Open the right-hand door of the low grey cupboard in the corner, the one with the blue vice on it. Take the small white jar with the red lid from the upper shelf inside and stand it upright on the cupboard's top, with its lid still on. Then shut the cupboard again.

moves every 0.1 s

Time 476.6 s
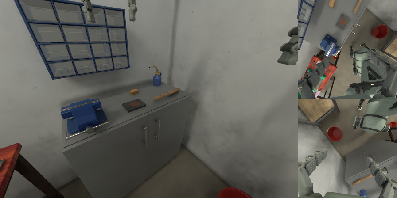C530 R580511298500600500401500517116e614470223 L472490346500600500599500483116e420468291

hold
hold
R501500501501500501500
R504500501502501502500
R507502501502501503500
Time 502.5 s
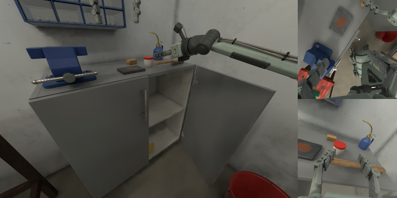C530 R522517397453520586584481551075e610526287 L474490356500600500599500483116e429468295

R554489477524493495500e546501452
R554491477520493494500e540484450
R556492476516493494500e532472450
R555497476512492493500e524468452
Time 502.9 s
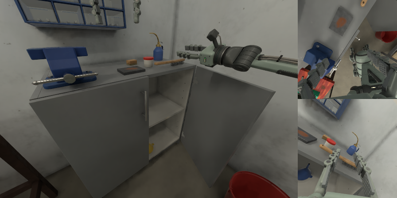C530 R546513387445496583576458549046e628522266 L474490356500600500599500483116e429468295

R556502477507492493500
R556500478504493493500
R556503477501493492500
R556506476498493492500e508492469
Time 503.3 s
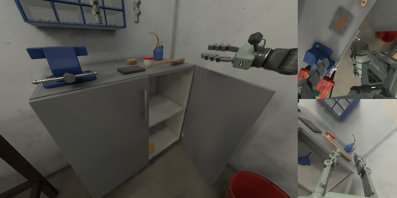C530 R571513377435497576565446553046e633510248 L474490356500600500599500483116e429468295

R555509475495492492500e508504475
R555514476491492491500e507509482
R554517477488492491500e505507489
R553520476485491490500e502504498
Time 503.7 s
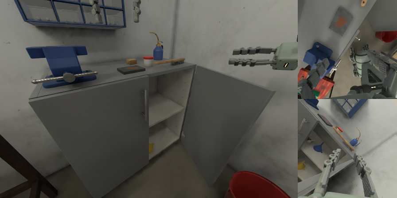C530 R595518366427514567551446566046e637513239 L474490356500600500599500483116e429468295

R551524475483490490500
R550529474480490489500
R545533473477490489500e492495524
R539538472475489488500
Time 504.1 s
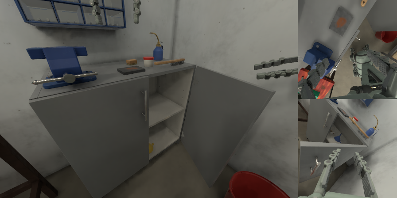C530 R616530354423542547532462587046e635512245 L474490356500600500599500483116e429468295

R528546473473489487500
R514550475474490486500e489502530
R498550479479492488500e495505515
R486546485484495490500
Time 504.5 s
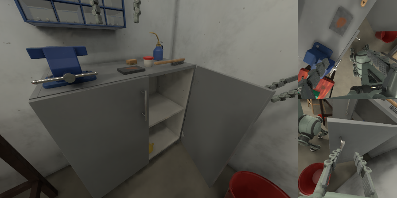C530 R623552343428568516515492599046e631513256 L474490356500600500599500483116e429468295

R480537491490497492500e503506496
R478529496496498495500e505509494
R481524499
R485519501500500500488
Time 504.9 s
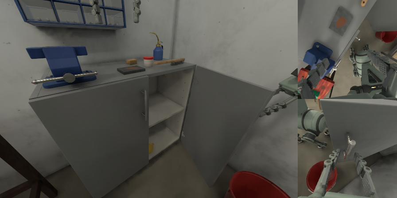C530 R614566341434575507511500599046e632516254 L474490356500600500599500483116e429468295

R490513501
R494508501500500500460
R497504500500500500460
R499501500500500500460
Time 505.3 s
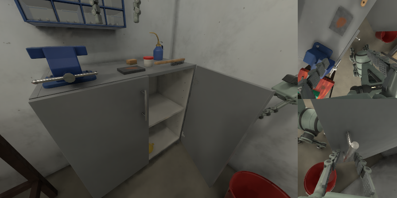C530 R611570341434575508511500599043e633517254 L474490356500600500599500483116e429468295

R500500500500500500460
R500500500500500500467
hold
hold
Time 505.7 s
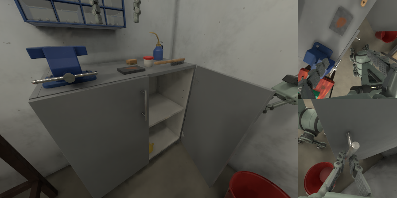C530 R611570341434575508511500599011e633517254 L474490356500600500599500483116e429468295

hold
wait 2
R492500498500502500500
R483500495500503500500
R473500493500504500500
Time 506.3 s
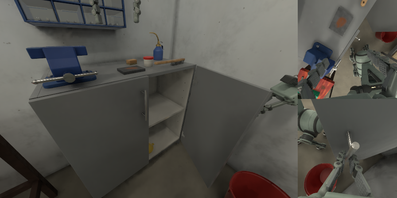C530 R607570340434575509514500599011e634517250 L474490356500600500599500483116e429468295

R464500492500506500500
R452500492500508501500e505497480
R444500493499509501500e503495485
R440501497499510501500e502498492
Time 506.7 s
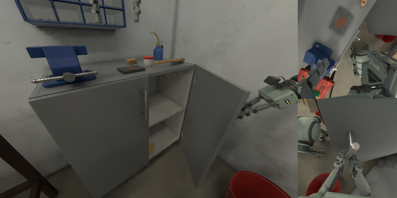C530 R587569336436575518526500597011e637516241 L474489356500600500599500483116e430468295

R440500502500511501500e500500501
R440500507500512501500e496495511
R441500512500512501500e491486521
R442500516500513501500e485477530
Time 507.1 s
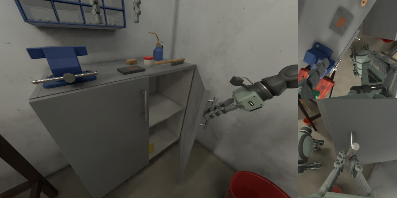C530 R560570339441575529544500590011e635513246 L474490356500600500599500483116e429468295

R443500520500514501500e478472536
R445500525500514500500e472474542
R449500528499514500500e466476544
R454500530500514501500e463477542
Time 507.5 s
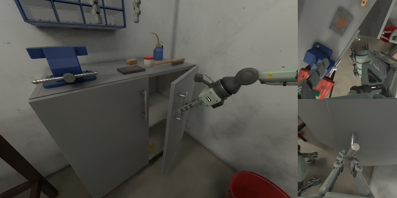C530 R535570349449575542563500578011e622500264 L474489356500600500599500483116e429468295

R460501529500514501500e463483538
R467501527500512501500e465486531
R474501523500510501500e470492525
R480501518500507500500e480501520
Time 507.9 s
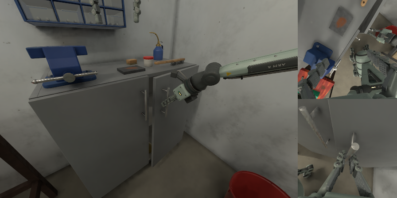C530 R520570361457574551577500564011e606493278 L474489356500600500599500483116e429468295

R486501514500506500500e485502515
R490501509500504500500
R494501505500502500500
R496501503499501500500
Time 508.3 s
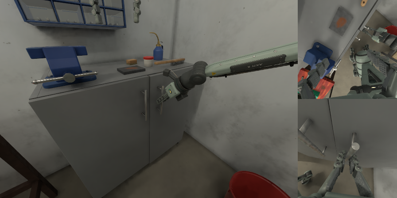C530 R515570366461574554581500559011e601493283 L474490356500600500599500483116e429468295

R498501501499501500535
R499501500
hold
hold
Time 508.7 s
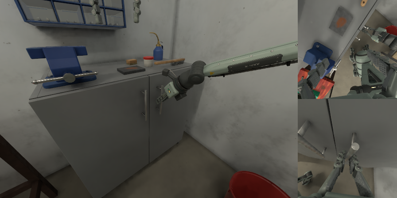C530 R515570366461575554581500558013e600493283 L474490356500600500599500483116e429468295

hold
hold
hold
hold
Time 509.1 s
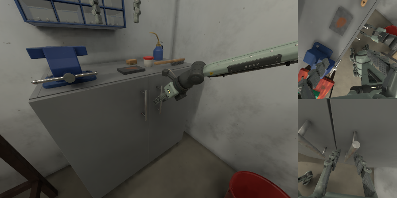C530 R515570366461575554581500558046e600493283 L474490356500600500599500483116e429468295

R501499499
R507498495
R515497490
R523496484
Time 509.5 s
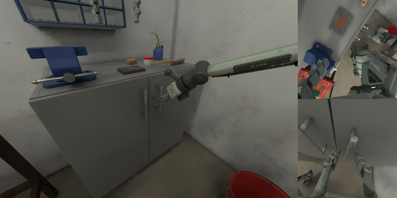C530 R518569364461575554581500558046e603493280 L474490356500600500599500483116e429468295

R527495480e525498475
R527495480e526503474
R524495482e528513477
R520496485e524513481
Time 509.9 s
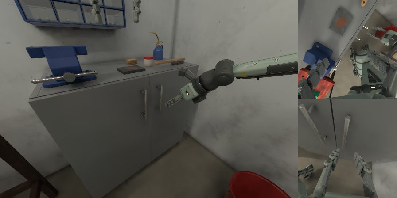C530 R530567355461574554581500558046e615495269 L474489356500600500599500483116e429468295

R515497489e515507485
R508499494e507502492
hold
hold
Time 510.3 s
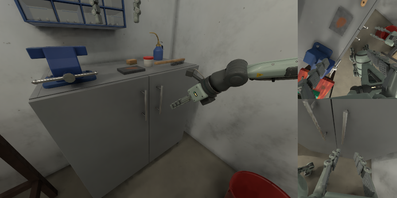C530 R534566352461575554581500558046e620497265 L474490356500600500599500483116e429468295

hold
hold
hold
hold
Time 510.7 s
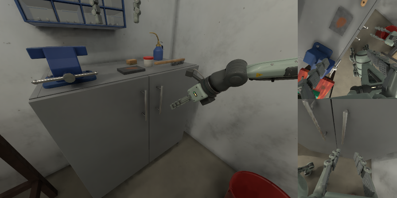C530 R534566352461575554581500558046e620497265 L474490356500600500599500483116e429468295

hold
hold
hold
hold
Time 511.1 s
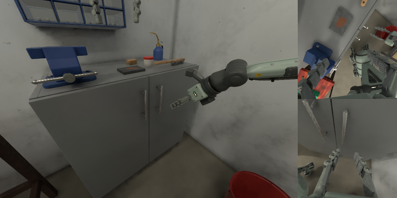C530 R534566352461575554581500558046e620497265 L474490356500600500599500483116e429468295

done
